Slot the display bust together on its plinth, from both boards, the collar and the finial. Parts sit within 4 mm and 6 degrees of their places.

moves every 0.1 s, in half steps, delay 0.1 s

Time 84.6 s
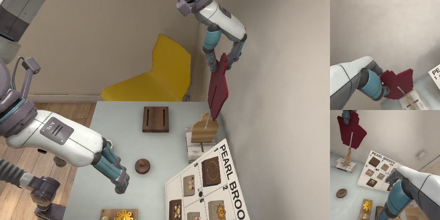C547 R465606304500600500596500473119t521487652i530630654m506630655e420593206 L540588375502600500400502499000t521454653i529433654m505434654e424531451

hold
L500498500
hold
L500500500500502500500
L500502500499504502500
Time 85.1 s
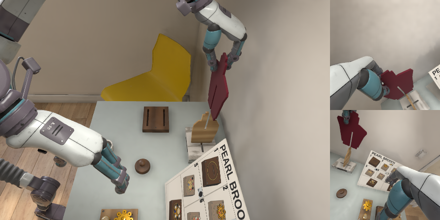C547 R465606304500600500596500473119t521487652i530630654m506630655e420593206 L540588376502600499400502499000t521454653i529433654m505434654e424531452

L498504499
L498504499500502500500
L498504499500502500500t501474490i500515494
L498504499
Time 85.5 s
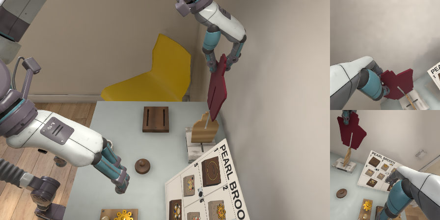C547 R465606305500600500596500473119t521487652i530630654m506630655e420593206 L539589375501600499400501502000t521454653i529433654m505434654e424532452

L500508500
L500510500
L500514500
L500516500
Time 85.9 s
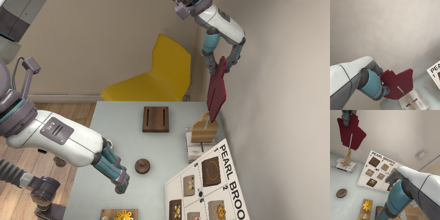C547 R465606305500600500596500473119t521487652i530630654m506630655e420593206 L539591375501600499400501502000t521453653i530433654m505434654e425533452

L500520500
L500522500
L501524503
L501526503
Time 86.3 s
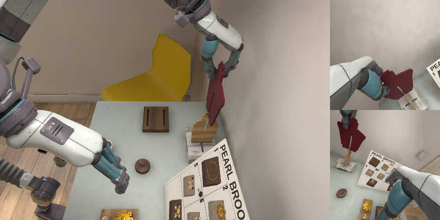C547 R465606304500600500596500473119t521487652i530630654m506630655e420593206 L539596376501600499400501502000t521453653i530433654m505434654e425534453

L499530502
L499530502
L499530502
L499528502
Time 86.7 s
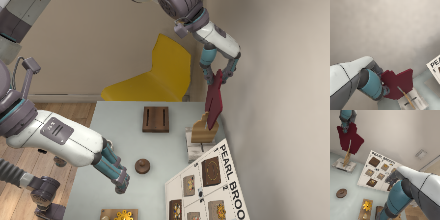C547 R465606305500600500596500473119t521487652i530630654m506630655e420593206 L539602376501600499400501502000t521453653i530433654m505434654e426536454

L499528502
L499526502
L499524502
L499522502
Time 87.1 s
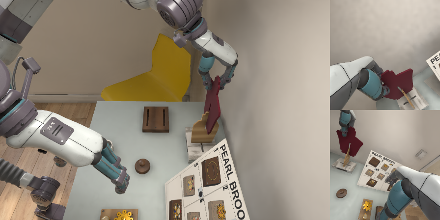C547 R465606305500600500596500473119t521487652i530630654m506630655e420593206 L539608376501600499400501502000t521453653i530433654m505434654e427537455

L500518500
L500514500
L500510500
L499508502
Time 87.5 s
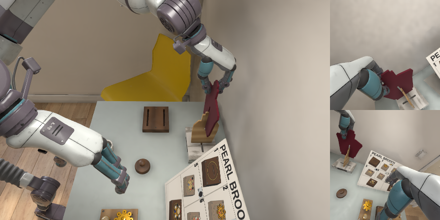C547 R465606305500600500596500473119t521487652i530630654m506630655e420593206 L539611376501600499400501502000t521453653i530433654m505434654e428538455

hold
hold
hold
L498504499498502499500
L498510499
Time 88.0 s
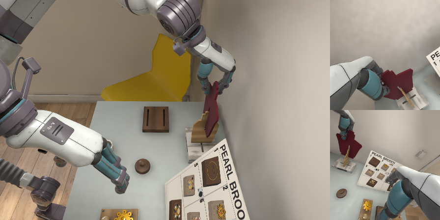C547 R465606304500600500596500473119t521487652i530630654m506630655e420593206 L539612377501600499400501502000t521453653i530433654m505434654e428539455

L500514500t500475489i499516493m502511494
L500512500
L500510500
L500510500
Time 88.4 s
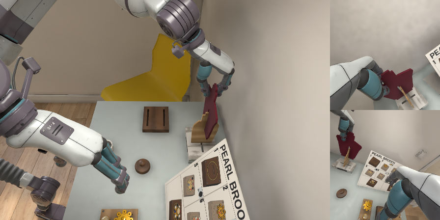C547 R465606305500600500596500473119t521487652i530630654m506630655e420593206 L539614377501600499400502503000t521453653i529433654m506434654e428539456

L500512500
L499512502
L501512503
L501514503
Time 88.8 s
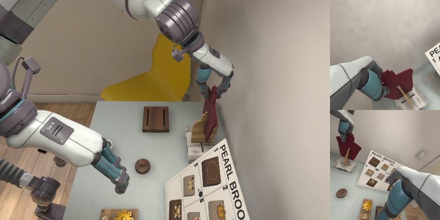C547 R465606305500600500596500473119t521487652i530630654m506630655e420593206 L539617377502600498400502503000t521454652i529433654m507434654e429540456

L499516502
L499516504
L499516504
L499518502
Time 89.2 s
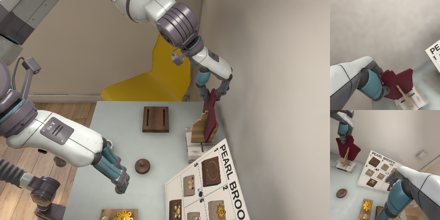C547 R465606304500600500596500473119t521487652i530630654m506630655e420593206 L539620377501600499400502503000t521454652i529433654m507434654e429541456

L499520502
L499522502
L500524500
L500526500
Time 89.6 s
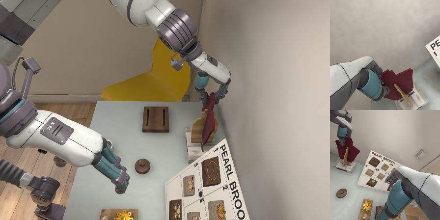C547 R465606304500600500596500473119t521487652i530630654m506630655e420593206 L539625378501600498400501503000t521454652i529433654m507434654e430543457

L500526500
L500524500
L500522500
L500520500
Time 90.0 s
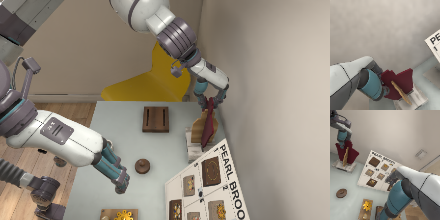C547 R465606305500600500596500473119t521487652i530630654m506630655e420593206 L539630378501600499400502503000t521454652i529433654m507434654e431544456

L500518500
L500514500
L500512500
L500508500
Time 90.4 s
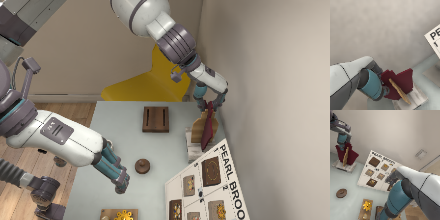C547 R465606305500600500596500473119t521487652i530630654m506630655e420593206 L539633378502600499400502503000t521454652i529433654m507434654e432545456

L500504500
hold
L498500499
hold
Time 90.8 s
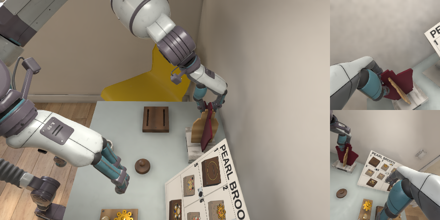C547 R465606305500600500596500473119t521487652i530630654m506630655e420593206 L539634378501600499400502503000t521454652i529433654m507434654e432545456

L500500500
hold
hold
L500502500499500497500
hold
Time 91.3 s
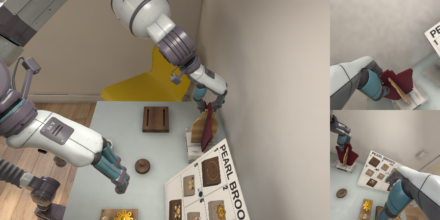C547 R465606305500600500596500473119t521487652i530630654m506630655e420593206 L539635378502600498400502503000t521454652i529433654m507434654e432545456

L499502502
L500502500
L500502500
hold
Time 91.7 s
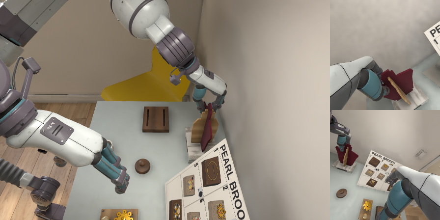C547 R465606304500600500596500473119t521487652i530630654m506630655e420593206 L539635378503600498400503503000t521454652i529433654m507434654e432546457

hold
L499500502501500498500
hold
L500500500
L500500500499500497500
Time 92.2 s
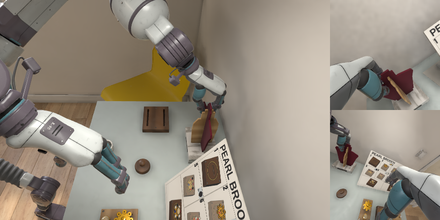C547 R465606305500600500596500473119t521487652i530630654m506630655e420593206 L539635378503600498400503503000t521454652i529433654m507434654e432546457

hold
hold
L500498500
hold
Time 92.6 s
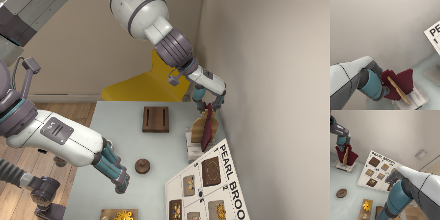C547 R465606305500600500596500473119t521487652i530630654m506630655e420593206 L539635378505600498400505503000t521454652i529433654m507434654e432546457

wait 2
L500500500
L500502500
L500504500
hold
L500504500
L500504500
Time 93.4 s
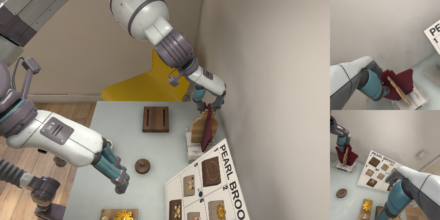C547 R465606304500600500596500473119t521487652i530630654m506630655e420593206 L539636378505600498400505503000t521454652i529433654m507434654e432546457

L500504500
L500504500
hold
hold
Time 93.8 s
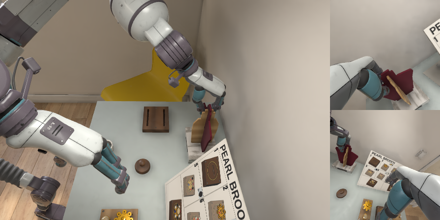C547 R465606305500600500596500473119t521487652i530630654m506630655e420593206 L539637378504600498400505503000t521454652i529433654m507434654e432547457

hold
L500500500
L500502500
L500504500
L500506500
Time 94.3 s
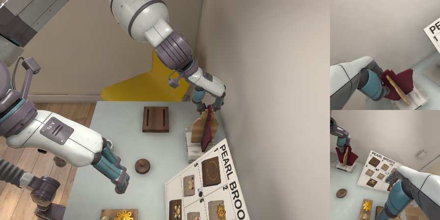C547 R465606305500600500596500473119t521487652i530630654m506630655e420593206 L539638378505600498400505503000t521454652i529433654m507434654e433547457

L500506500
L500508500
L500508500
L498508499
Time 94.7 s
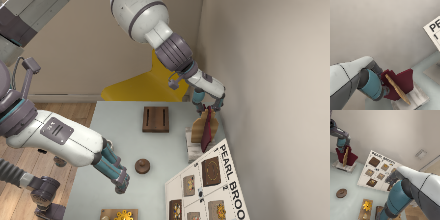C547 R465606305500600500596500473119t521487652i530630654m506630655e420593206 L539639378505600498400505503000t521454652i529433654m507434654e433547457

L498506499
L500506500
L500504500
L500504500
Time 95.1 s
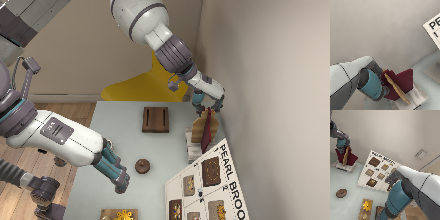C547 R465606305500600500596500473119t521487652i530630654m506630655e420593206 L539640378505600498400505503000t521454652i529433654m507434654e433548457

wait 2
Lt500487496i500508497m500506497
Lt500499500i500501500m500501500
L500502500t500501500i500499500m500499500
hold
Lt500500499i500499499m500499499
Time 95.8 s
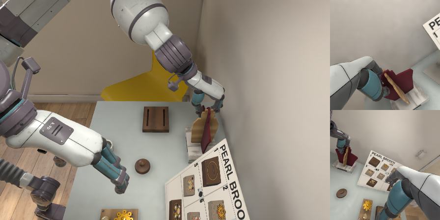C547 R465606304500600500596500473119t521487652i530630654m506630655e420593206 L539640378505600498400505503004t521456653i529431654m507433655e433548457

Li500499500m500499500
Lt500504500i500495500m500495500
Lt500509500i500489500m500490499
Lt500512500i500488500m500486500
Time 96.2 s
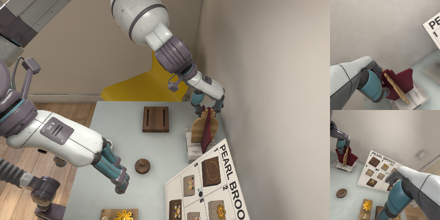C547 R465606304500600500596500473119t521487652i530630654m506630655e420593206 L539641378505600498400505503013t521460652i529426654m507427654e433548457

Lt500512501i501488501m499486501
Lt500511501i501489501m499488501
Lt500511500i500489500m500489500
Lt500511500i500489500m500490500
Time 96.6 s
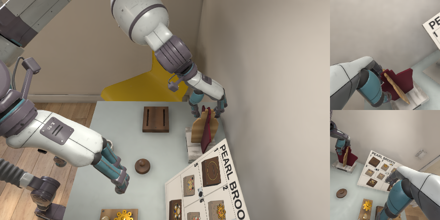C547 R465606305500600500596500473119t521487652i530630654m506630655e420593206 L539641378505600498400505503040t521473653i530412655m506412655e433548457

Lt500510500i500490500m500490500
Lt500506500i500494500
hold
hold
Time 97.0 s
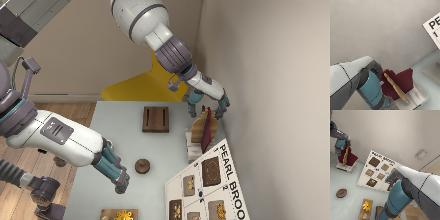C547 R465606305500600500596500473119t521487652i530630654m506630655e420593206 L539640378505600498400505503062t521483653i530401655m506401655e433548457

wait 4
L500498500
L499494502
L500488504
L501482509
L500476511
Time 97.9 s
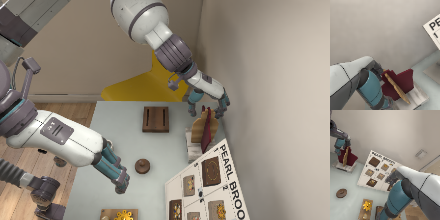C547 R465606304500600500596500473119t521487652i530630654m506630655e420593206 L539639378505600498400505503063t521483653i530401655m506401655e433548458

L499470514
L498464516
L499460519
L501458520
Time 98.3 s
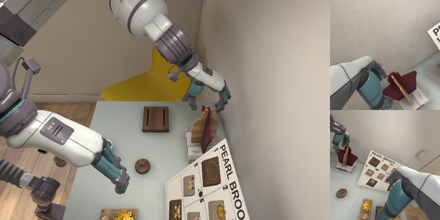C547 R465606304500600500596500473119t521487652i530630654m506630655e420593206 L539633381505600498400505503063t521483653i530401655m506401655e430547460

L499458523
L497456529
L496456533500502500500
L496456537502506501500
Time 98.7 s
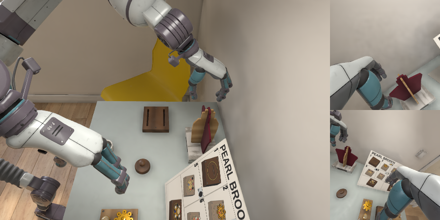C547 R465606304500600500596500473119t521487652i530630654m506630655e420593206 L539624386505600498400505503063t521484653i530401655m506401655e425546464

L496460543501510503500
L496462548501514503500
L495466552501518503500
L492470553501520503500
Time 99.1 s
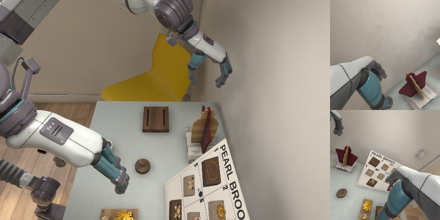C547 R465606304500600500596500473119t521487652i530630654m506630655e420593206 L538615396504600498401504512063t521484653i530401655m506400655e418551472

L491474555501518503500
L490476552501518503500
L493476551501518503500
L493476549501516503500
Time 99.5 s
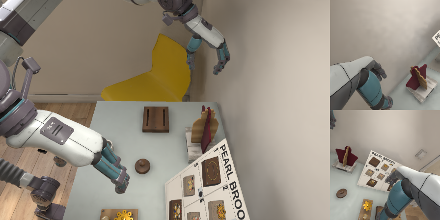C547 R465606305500600500596500473119t521487652i530630654m506630655e420593206 L536610406502600499403503524063t521484653i530401655m506400655e414556478

L493478549502516501500
L495478545502516501500
L496478543501514503500
L495480539501512503500
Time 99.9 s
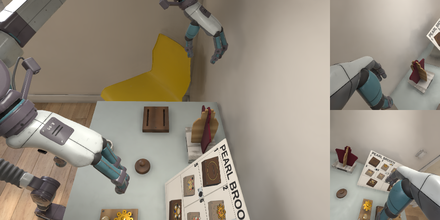C547 R465606305500600500596500473119t521487652i530630654m506630655e420593206 L535605416502600499407502535063t521484653i530401655m506400655e411562482

L495484535501510503500
L496484531501510503500
L496486526499510502500
L496490520500508500500
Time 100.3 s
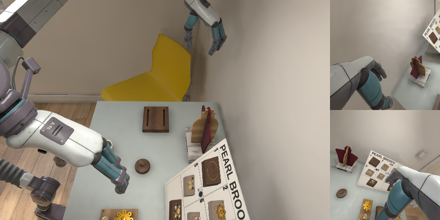C547 R465606305500600500596500473119t521487652i530630654m506630655e420593206 L534600425500600500410500544063t521484653i530401655m506400655e409566485

L497494514
L500496506
hold
hold
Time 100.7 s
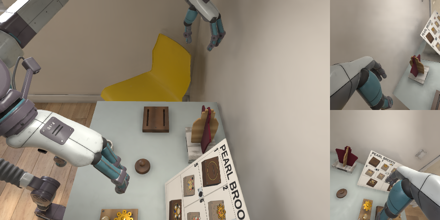C547 R465606305500600500596500473119t521487652i530630654m506630655e420593206 L533599427500600500411500546063t521484653i530401655m506400655e409566485

hold
R497504507t500503501i500497501m500497500e498490499
R497508514500498500500t500506501i500493501m500493500e497482501
R494512519500496500500t500509501i500490501m500490500e499480502
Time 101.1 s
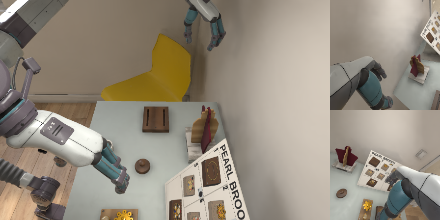C547 R465606305500600500596500473119t521487652i530629654m506630654e420592206 L533599427500600500411500546063t521484653i530401655m506400655e409566485

R494514521500496500500t500510500i500490500m500489500e499482502
R493516523500496500500t500510500i500491500m500489500e499474504 Le502504501
R493516527500494500500t500504500i500499500m500499500e495460502
R488524530500494500500t500508501i500495500m500497500e496462505 Le503510499
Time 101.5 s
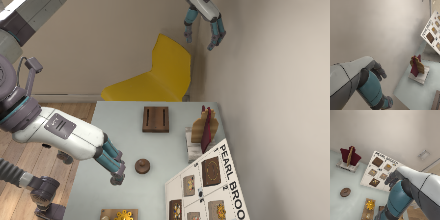C547 R463610310500600500597500476093t522501653i530614655m506615654e420586207 L533599427500600500411500546063t521484653i530401655m506400655e409566485

R490516535503494499500t500502500i500500499e497456507
R488526536502492501500t500503500i500497500m500495500e500462511
R491520539501492498500t500503500i500498500m500498500e500458515 Le501500498
R486528540500492500500t500515500i500490501m500495500
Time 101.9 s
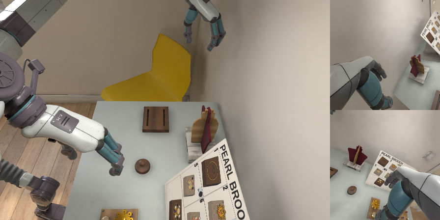C547 R461614318500600500598500481088t522505654i530613655m506612654e420576210 L534598427500600500411500546063t521484653i530401655m506400655e409564485

R487532542502492501500t500499500i500500499m500499500
R490526546502492501500t500506500i500495500m500496500e522504530
R486532546500492500500t500493500i500503500m500501500
R483530547500492500500i500502500
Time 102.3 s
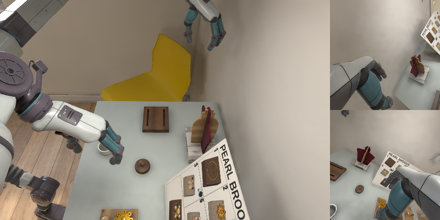C547 R459620325500600500599500486079t522510654i530608654m506610654e424577214 L534599427500600500411500546063t521484653i530401655m506400655e409566485

R485530548500490500500
R487532549502490501500t500498499
R487534549502490501500
R485534550500490500500
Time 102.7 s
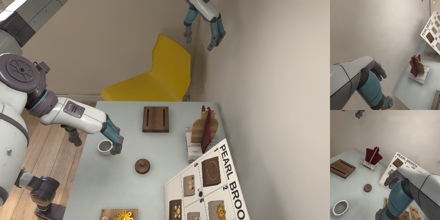C547 R456626336500600500600500493084t521506654i530610655m506611654e429579222 L533599427500600500411500546063t521484653i530401655m506400655e409566485

R484532552501490498500
R486532552501492498500
R486534552502492501500
R485536550502492501500
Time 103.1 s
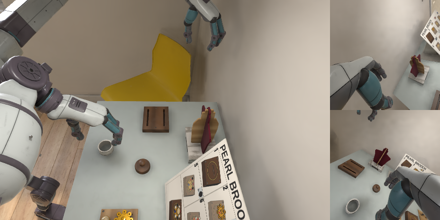C547 R453634348500600499600500500084t521506653i530610655m506611654e436583234 L533599427500600500411500546063t521484653i530401655m506400655e409566485

R485536548500494500500
R487538544
R487542542
R490546535
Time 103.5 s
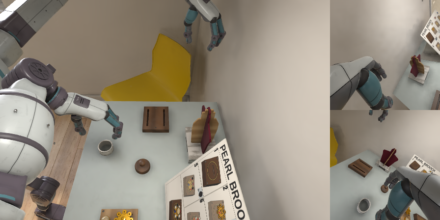C547 R450641357500600499600500503084t521506653i530610655m506611654e440586241 L533599427500600500411500546063t521484653i530401655m506400655e409566485

R493548529
R494550521
R495550517
R496550511
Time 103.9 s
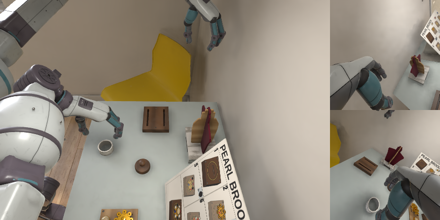C547 R448651363500600499600500503084t521506653i530610655m506611654e443591249 L533599427500600500411500546063t521484653i530401655m506400655e409566485

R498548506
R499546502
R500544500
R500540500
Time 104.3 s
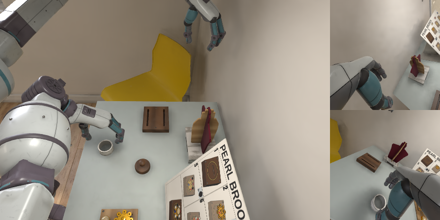C547 R448661365500600499600500503084t521506653i530610655m506611654e444597251 L533599427500600500411500546063t521484653i530401655m506400655e409566485

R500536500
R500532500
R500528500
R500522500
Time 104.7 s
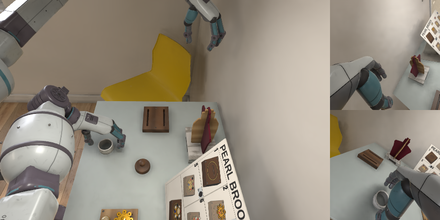C547 R448669365500600500600500503084t521506653i530610655m506611654e444602251 L533599427500600500411500546063t521484653i530401655m506400655e409566485

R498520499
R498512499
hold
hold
